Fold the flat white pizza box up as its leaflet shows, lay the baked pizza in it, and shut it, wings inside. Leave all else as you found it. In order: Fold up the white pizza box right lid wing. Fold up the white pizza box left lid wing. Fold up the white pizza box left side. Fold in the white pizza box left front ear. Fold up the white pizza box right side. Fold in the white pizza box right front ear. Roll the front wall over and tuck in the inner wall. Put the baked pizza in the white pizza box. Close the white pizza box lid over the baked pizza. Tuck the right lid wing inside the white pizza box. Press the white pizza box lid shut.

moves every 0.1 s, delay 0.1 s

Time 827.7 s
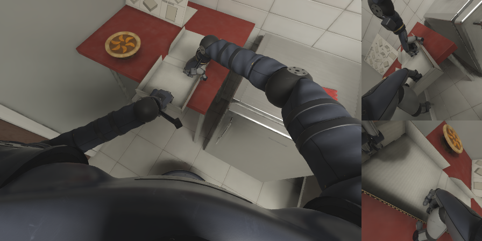C566 R520658375533594495421531553026t516517607i518571604m506544574r490540566l479539560e563578305 L482651330483598512456503410058t515483625i526410626m508411627r490459566l479461559e405614272 E511566

Rt500501500i494524506 L495505492i497531496m498525495
Li496534495m498528494
Ri494524506 Li496536494m498530493
Ri494524506 Li496538493m498531492
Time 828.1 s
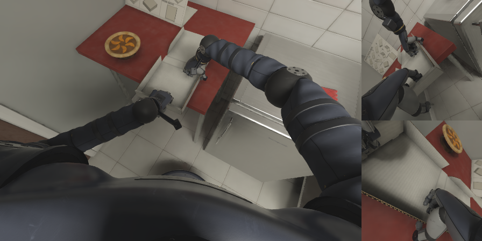C566 R520658375533594495421531553026t516517607i517573604m506544574r490540566l479539560e563578305 L482651329483598512455503411055t515483625i526413626m507414627r490459566l479461559e404614272 E511566

Li496537492m498530491
Rt499501499 Li495536491m498529490
Li495536491m498529490
Li495536490m498529489
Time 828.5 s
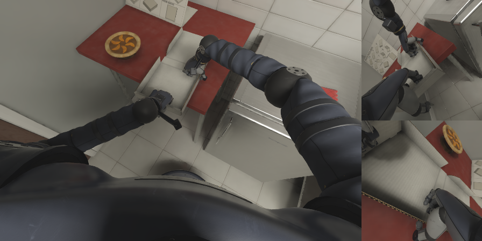C566 R520658375533594495421531553026t516517607i517573604m506544574r490540566l479539560e563578304 L482651329483598512455503411050t515483625i525417626m506419626r490459566l479461559e404614272 E511566

L494506493m499529489
L499505498494497502500
Ri494522507 L505505504490494502500m500529489
Rt500499500 L509505508486494502500
L510505510483494503500
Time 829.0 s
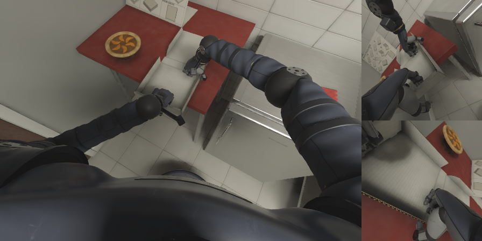C566 R520658375533594495421531553026t516517606i517573604m506544574r490540566l479539560e563579305 L484651332482598504460496408039t515483625i523429624m505429623r490459566l479461559e412616277 E511566

R515526499 L508506509479495503500i498520494m500516493
L506507507476497503500i499513496m500510496
R515526499i495521507 L502507500482499502500i500507498m501505498
L498506491i501502500m501499501
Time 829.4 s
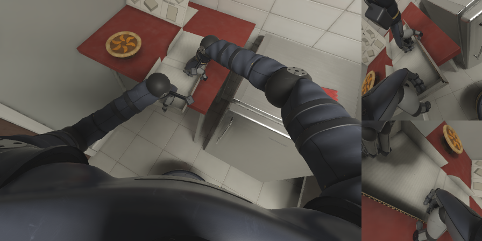C566 R521658375534594495421531553027t516517607i517574604m506544574r490540566l479539560e564579305 L487651335479595477467471410026t515483625i521442621m505442619r490459566l479461559e422616286 E511566

L495506485496501501500i501499500m501496502
L494507482i501499501m500496502
Ri494520507 L493508482i501500500m500498502
L493508482i501503500m500500503
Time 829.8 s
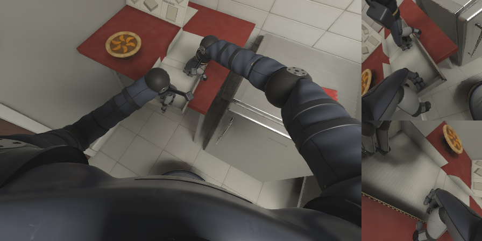C566 R521658375533594495421531553027t516517607i517574604m506544574r490540566l479539560e564579305 L486649332479595476467470411040t515483625i523428625m506427622r490459566l479461559e419617284 E511566

R515526500i495519507 L494510485i501506499
L495512489m500508502
L496514492494500502500i500513498m500511501
Li500515498m500513501
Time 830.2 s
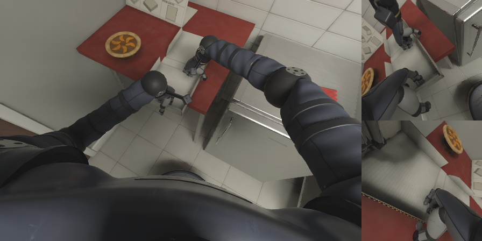C566 R520658375533594495421531553027t516517607i517574604m506544574r490540566l479539560e563579305 L485648330480595477467472410050t515483625i524418626m507417625r490459566l479461559e418617283 E511566

Li500516498m500515500
Ri495518508 L503513499494500503500i499517498m499516499
L510511507494500504500i499518498m499518499
L516512510495500505500i499516497m499517498
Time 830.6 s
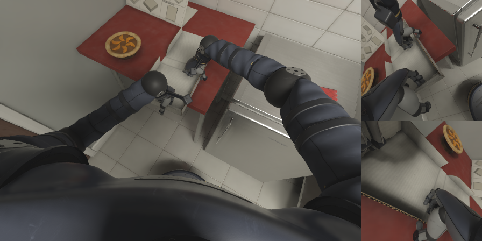C566 R521658375534594495421531553027t516517607i517573604m506544574r490540566l479539560e563579305 L486648331479595477468471410046t515483625i524423625m506421626r490459566l479461559e421617285 E511566

R515526499 L519512509497500505500
Rt500501500 L515514507499500504500i500505499m500507498
R515526499 L508517505i500500501m501502499
L503515504i500496501m501499499
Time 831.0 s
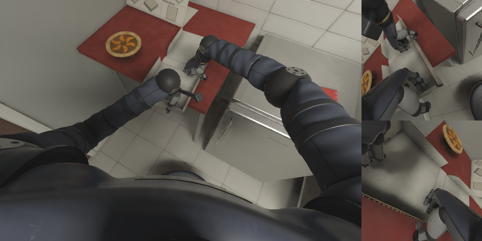C566 R521658376534594495421531553027t516517607i517574604m506544574r490540566l479539560e563579305 L491652333473593476470468410033t515483625i524436623m506434624r490459566l479461559e428618288 E511566

L501510504498500501500i500494501m501496500
Li500493501m500495500
Li500492501m500494501
Ri495517507 Li500490502m500494501
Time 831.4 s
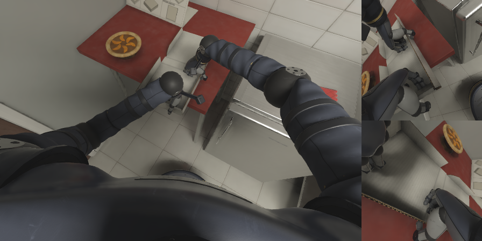C566 R521658376534594495421531553027t516517607i517574604m506544574r490540566l479539560e563579306 L492653333473593476470468410037t515483625i523433624m507430624r490459566l479461559e429618288 E511566

Li500489502m500495501
Li501488502
L500506504i501487502
R515527500t500500499 L498504501i501486502
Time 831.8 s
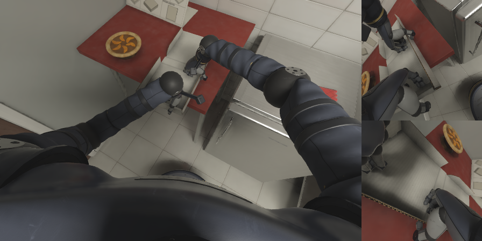C566 R521658376534594495422531553027t516517607i517574604m506544574r490540566l479539560e563579306 L492653333473593476470468410041t515483625i523430624m507424625r490459566l479461559e429618288 E511566

L496502497i501486502
Ri495516507 L495503495i501488501
R515527501i495516508 L495504494i501492500
Rt501500500 L494504493i501496500
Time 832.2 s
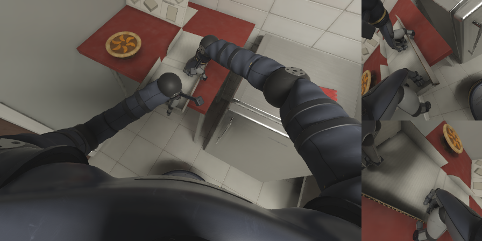C566 R521658376534594495421531553027t516517606i517574604m506544574r490540566l479539560e563579306 L491652330473593476470468410049t515483625i524419626m507420626r490459566l479461559e427618286 E511566

L494504493i501501500m499508499
L494505493i500505500m499513499
L495505494i500510500m499518498
R517528501 L495505493i499514500m498522497e494499498
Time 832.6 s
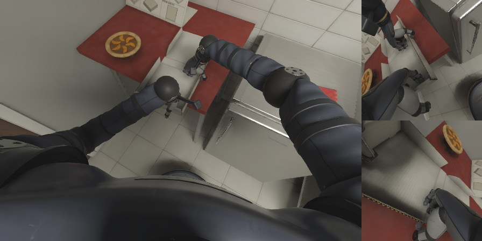C566 R520658376533594495421531553027t517517607i517573604m506544574r490540566l479539560e562579305 L489651327474594477470470410059t515483625i525409626m507409627r490459566l479461559e424618284 E511566

L494505493i499517500m498525496
Rt499501499 Li498520499m498528495
Ri495519507 Li498522498m498531494
Li498524498m498533493
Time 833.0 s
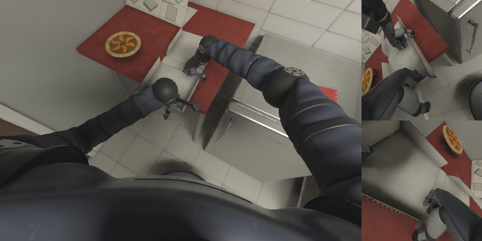C566 R520658376533594495421531552027t517516607i517572604m506544574r490540566l479539560e562579305 L489650325474594477470470410058t515483625i525411626m507410627r490459566l479461559e423618284 E511566

Li498525497m498533492
Ri495519507 Li498522497m499530491
Li498522497m499530491
Ri494520507 Li497522497m499531490
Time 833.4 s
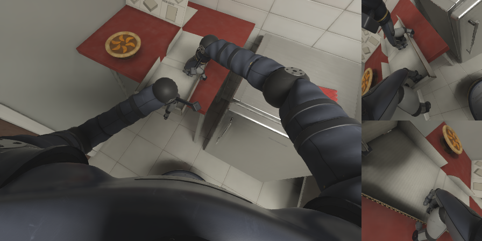C566 R520658376533594495421530553026t517516607i517572604m506544574r490540566l479539560e562579305 L489650326474594477470469410050t515483625i525419625m506417626r490459566l479461559e422618284 E511566

Rt498501499 L496505495i497522496m499531489
L496506494499500501500i497523496m499531489
R516525498i494521507 L495510494505501498500m499531488
R515524496t498502499 L494514494511502496500i498523496m499531488
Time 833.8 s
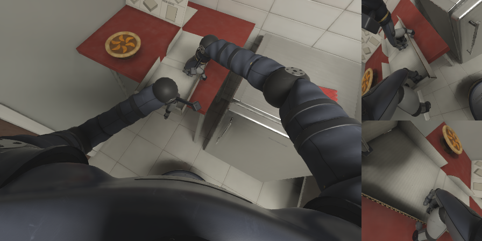C566 R520658376533594495420530553026t516517607i517572604m506544574r490540566l479539560e562579305 L489650326474594478470471409048t515483625i524420625m506419626r490459566l479461559e422618283 E511566

R514524496 L493515494512502496500i498522495m500530488
Rt499501499 L494516493511502496500
L494517493508502497500i498517496
L495518493505502498500i498514497m498523491
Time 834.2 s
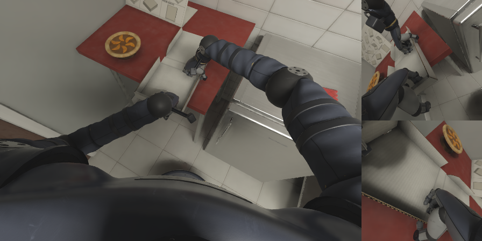C566 R520658375533594495421531553026t515518606i517574604m506544574r490540566l479539560e563578304 L489654327482598499465492407040t515483625i524428624m507428624r490459566l479461559e414618276 E511566

Rt501500500i495518507 L495519493503501499500i498512498m498521492
L495520493501501500500i499510498m498519493r500501500
Rt501499500 Li499508499m499517494
Ri495517507 Li499506499m499515495r500501501
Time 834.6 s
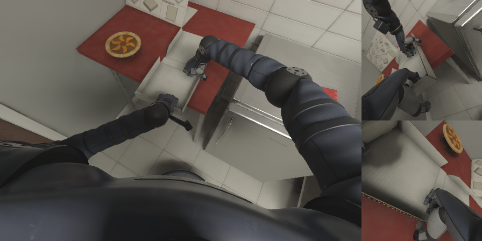C566 R520658375534594495422531554026t516518606i517575604m506544574r490540566l479539560e563579305 L489655328486598511462505407037t515483625i523431624m506431623r490459566l479461559e411618272 E511566

Li499505500m500514496
Ri495516508 Li500503500m500513497
L496517494i500502500m500512497r499502500
L497509498i500501500m500511497
R513522497 L499500501i500501500m500510498r499502499
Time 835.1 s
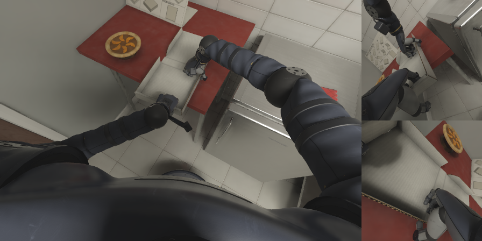C566 R520658375534594494422531554027t516517606i517574604m506544574r490540566l479539560e563578305 L489655328485598511462505408038t515483625i523429625m506429624r490460567l479461559e411618273 E511566

R514511495i495516507 L501490504496499500500i501500500m500510498
R514499494i495515507 L501480506497499498500i500499500m500509498r500499499
R512487495 L498470506499498495500i500498500m499507498
R509475496i497506503 L494465505502496493500i500496500m499504498
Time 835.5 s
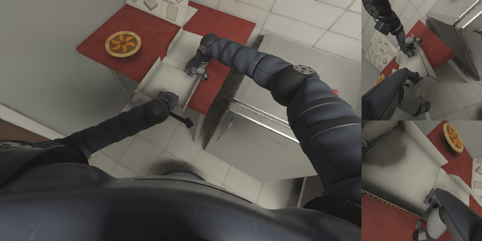C566 R523655372537593492423535553032t516517606i515585610m506544574r490540566l479539560e569575304 L489648327487599507463501407038t515483625i523428625m507431624r490461566l478461559e412617273 E511566

R505462495499502497500i499498500 L487465506506493491500i500496500m500498500e484492497
R506456493500503499500i501490497 L480470508510490490500m500490502e479490491
R516461487501506501500i502489496 L475478512513489491500i500498500m500489502
R528469480502510503500 L473485515514489493500
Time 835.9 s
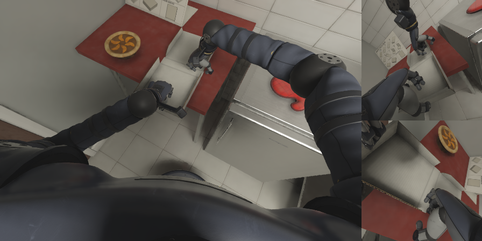C566 R525641370539592490425537555032t516517606i515585611m506544574r490540566l479539560e576569304 L485636330498599514473513405040t515483625i523424625m506431624r490460566l478461559e406614272 E511566

R538476474504514505500e559485480 L473489518515488494500
R543481470504516506500e560487473 L476492516514489495500
R544484468504517506500e557490467 L485496509508494497500
R542484469504517506500 L494499503503498499500
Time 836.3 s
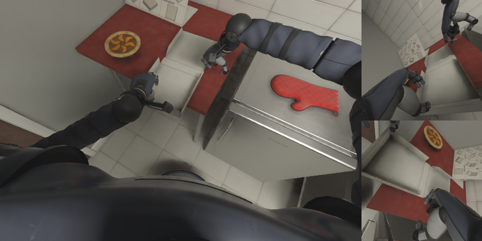C566 R542629358530595489437528572028t516517606i516577608m506544574r490540566l479539560e605561293 L472629338503593536492536407044t515483625i523423625m506424625r490460566l478461559e397610263 E511566

R542484470505517506500
R543485470505517505500
R543486470504517505500
R542485469504517506500
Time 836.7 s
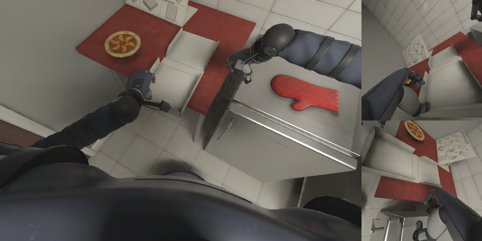C566 R557623347520597491453518586028t516517606i516577608m506544574r490540566l479539560e620559279 L472629339503593537493537407044t515483625i523423625m506424625r490460566l478461559e397610263 E511566

R541485470504517506500
R541486470504517506500e526489448
R541485470505517505500
R542484469505517505500
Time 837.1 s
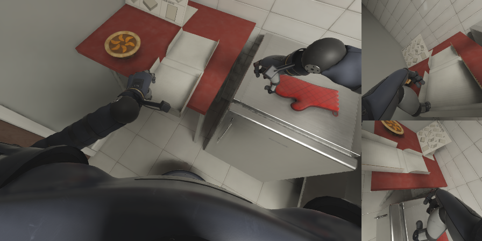C566 R577616332508600494478507597028t516517606i516577608m506544574r490540566l479539560e636555251 L472629339503593537492537407044t515483625i523423625m506424625r490460566l478461559e397611263 E511566

R542484469504516505500
R539486472504514505500
R523492483502509503500
hold
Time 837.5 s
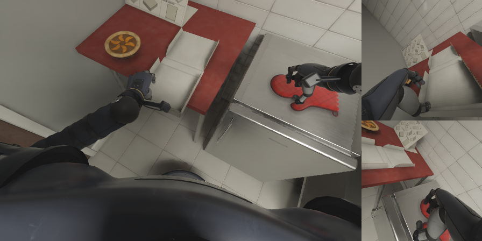C566 R592610322501600500498500600028t516517606i516577608m506544574r490540566l479539560e640551232 L472629339503593537492537407044t515483625i523423625m506424625r490460566l478461559e397611263 E511566

hold
R499501502
hold
hold
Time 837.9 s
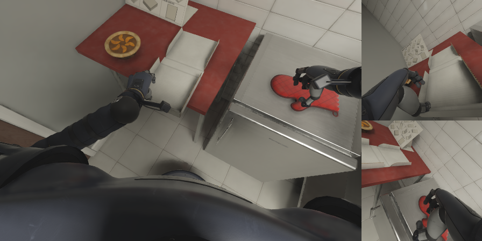C567 R594609320500600500501500600028t516517606i516577608m506544574r490540566l479539560e640551229 L472630339503593537493537407044t515483625i523423625m506424625r490460566l478461559e397611262 E511566

R500500498 L501499498
R499499498 L501499497
R499499497 L500499497
R500499497 L500499497
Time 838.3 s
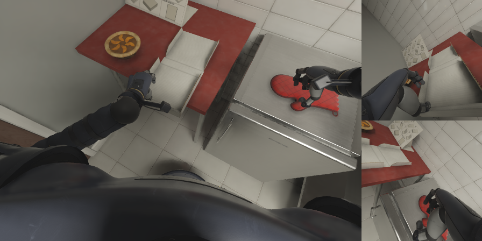C566 R594609319500600500501500600028t516517606i516577608m506544574r490540566l479539560e640551229 L472629338503593537493537407044t515483625i523423625m506424625r490460566l478461559e397611262 E511566

hold
hold
hold
hold
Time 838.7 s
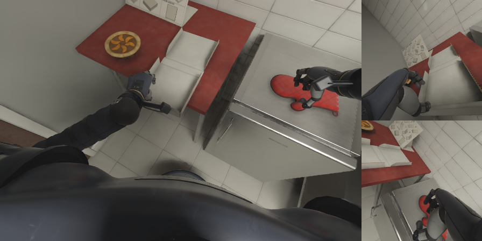C566 R594609319500600500501500600028t516517606i516577608m506544574r490540566l479539560e640550229 L472629337503593537493537407044t515483625i523423625m506424625r490460566l478461559e397611262 E511566

Li500499501
Lt500506501i500492502m500496501r500500503l501501501
Lt500516501i499484502m500486502r500501521l502504511
Lt500524499i498476499m499477501r498478548l499493536
